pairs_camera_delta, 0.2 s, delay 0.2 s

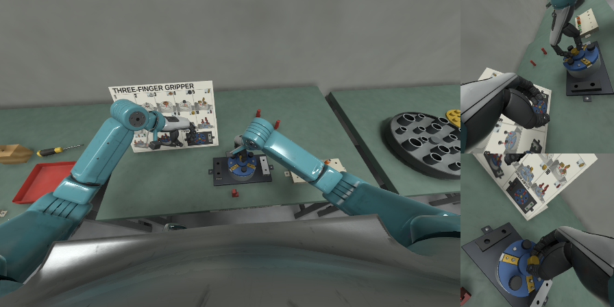R 48 14 629, 7 69 72, -25 -68 68, 16, tips 15 30 124, 24 61 125, 6 62 125. L -173 -51 595, 0 53 85, -71 60 -37, 30, tips 15 -24 124, 24 -70 125, 6 -69 125. Base. Camera 650, 0 -53 -85

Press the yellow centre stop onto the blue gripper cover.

R: position x=+2 y=+5 z=+0 rotation rx=+10.0 ry=-2.3 rz=+2.0 grip=-15 thumb thumb_x=+1 thumb_y=+11 thumb_z=-3 index index_x=-1 index_y=-5 index_z=-2 middle middle_x=+0 middle_y=-6 middle_z=-2 | L: thumb thumb_x=+0 thumb_y=+0 thumb_z=+0 index index_x=+0 index_y=+0 index_z=+0 middle middle_x=+0 middle_y=-1 middle_z=+0
